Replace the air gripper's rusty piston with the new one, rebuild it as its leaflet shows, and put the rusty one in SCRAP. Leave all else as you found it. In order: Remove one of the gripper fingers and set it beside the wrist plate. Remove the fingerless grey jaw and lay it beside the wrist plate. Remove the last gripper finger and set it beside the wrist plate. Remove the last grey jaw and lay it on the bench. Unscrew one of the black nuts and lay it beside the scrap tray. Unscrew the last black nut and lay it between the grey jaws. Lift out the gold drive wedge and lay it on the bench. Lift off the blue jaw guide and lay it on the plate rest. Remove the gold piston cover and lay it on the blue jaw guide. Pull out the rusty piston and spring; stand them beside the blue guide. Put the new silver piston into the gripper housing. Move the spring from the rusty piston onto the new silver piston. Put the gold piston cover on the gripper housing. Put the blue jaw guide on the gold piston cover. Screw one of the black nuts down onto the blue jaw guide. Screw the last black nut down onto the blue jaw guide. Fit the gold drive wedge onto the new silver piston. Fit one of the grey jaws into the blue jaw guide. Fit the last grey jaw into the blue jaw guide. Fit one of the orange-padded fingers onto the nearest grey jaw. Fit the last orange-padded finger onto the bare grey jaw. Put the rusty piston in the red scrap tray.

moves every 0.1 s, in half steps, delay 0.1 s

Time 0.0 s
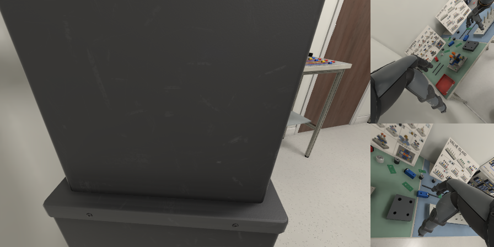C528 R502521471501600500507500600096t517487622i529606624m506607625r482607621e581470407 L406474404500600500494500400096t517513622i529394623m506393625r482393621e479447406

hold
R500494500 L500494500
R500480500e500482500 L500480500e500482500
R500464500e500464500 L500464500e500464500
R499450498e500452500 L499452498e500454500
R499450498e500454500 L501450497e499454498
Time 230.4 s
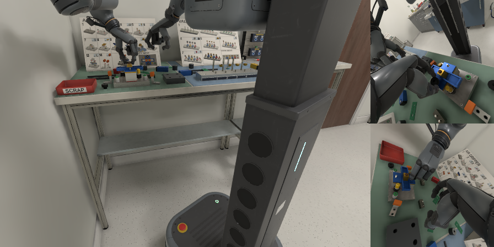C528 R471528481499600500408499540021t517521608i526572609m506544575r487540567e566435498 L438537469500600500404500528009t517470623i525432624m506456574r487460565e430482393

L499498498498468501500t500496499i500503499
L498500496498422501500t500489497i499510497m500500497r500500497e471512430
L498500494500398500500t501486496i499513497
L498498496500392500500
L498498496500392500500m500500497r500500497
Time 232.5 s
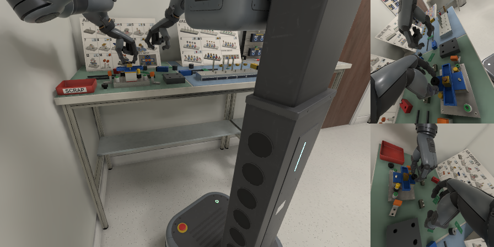C528 R471528481499600500408499540021t517521608i526572609m506544575r487540567e566435498 L437537469500600500413500450012t516472623i526430625m506456566r487459558e424486374

L505498502500608500500t501497500i499506500m500500509r500501509
L504500500500606500500t501501500i500503500
L503498501498574501500t501496499i500504499m500500502r500500503
L500498500498534501500t501491498i499508498m500500497r500500498
L497500497498478501500t501487497i499511497
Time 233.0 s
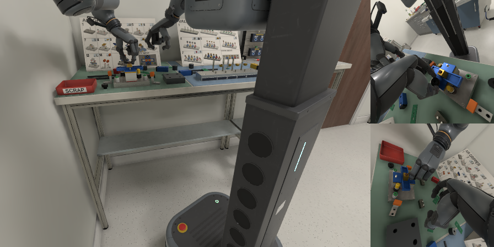C528 R471528481499600500408499540021t517521608i526572609m506544575r487540567e566435498 L438537469500600501405500530010t517471623i525432625m506456574r487460566e431483394

L497500497498426501500t500489498i499510498m500500497r500500497
L496500495498398501500t501489497i499511497m500500497r500500497e466518403
L498498494500392500500t503488497i499512496m500500497r500500497
L498500496500392500500m500500497r500500497
L498500496500394500500t505489497m500500497r500500497
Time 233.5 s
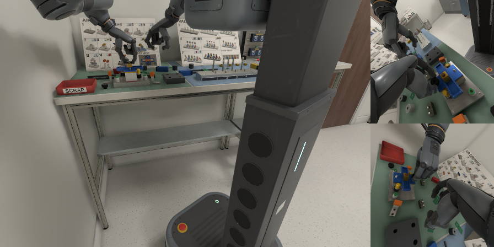C528 R471528481499600500408499540021t517521608i526572609m506544575r487540567e566435498 L437537469499600500409499459007t514468622i525433624m506456569r487460561e424487372

L498500496500394500500m500500497
L498500496500396500500m500500497r500499498
L501500497502424499500
L502500499503466501500
Lm500499499r500499499
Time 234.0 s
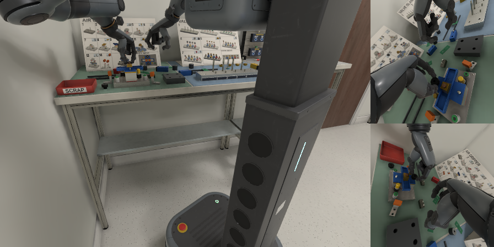C528 R471528481499600500408499540021t517521608i526572609m506544575r487540567e566435498 L437537468500600500468500405007t515468623i525433624m506456565r487459558e423489356

hold
hold
hold
L500500500500498500500t503492498i499508498
L500502500500504500500t501498500i500502500
L498504501500540500500t500501500i500499500
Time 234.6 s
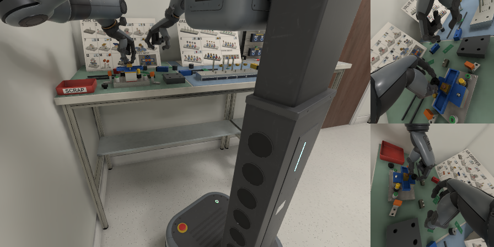C528 R471528481499600500408499540021t517521608i526572609m506544575r487540567e566435498 L437537468500600500468500405008t515469623i525433624m506455564r487458557e423488356

L499504503500580500500t500501500i500499500
L500502504499600498500t500502500i500499500
L502500504499608498500t500501500
L503498503501608497500
L503498503501608497500t502500500i500499500m500501511r500502510
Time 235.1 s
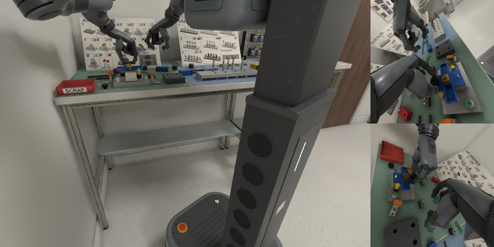C528 R471528481499600500408499540021t517521608i526572609m506544575r487540567e566435498 L437538469499600500411499454011t515471623i526430625m506455564r487458557e423486370

L505498502500606500500i500501500
L504498500500602500500t502494499i500507499m500501507r500501506
L503498501498568501500t502488497i499513497m500500498r500499498
L503498501498524501500t502483495i499516495r500500497
L500498500498466501500t501484495m500500497r500500497
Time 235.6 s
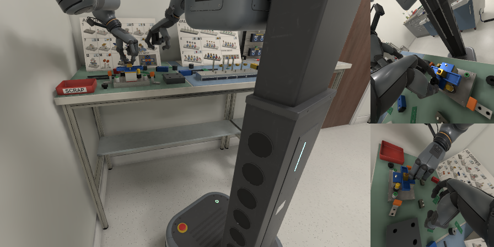C528 R471528481499600500408499540021t517521608i526572609m506544575r487540567e566435498 L438537469500600500405500530007t517469623i525433624m506456571r487459563e431482394

L499498498498420501500t501484495i499515495m500500497r500500497e470512428
L497498497501398502500m500500497
L499498498501394502500m500500497r500500497
L500496500500394500500t504485495m500500497r500499497
L498494501500394500500
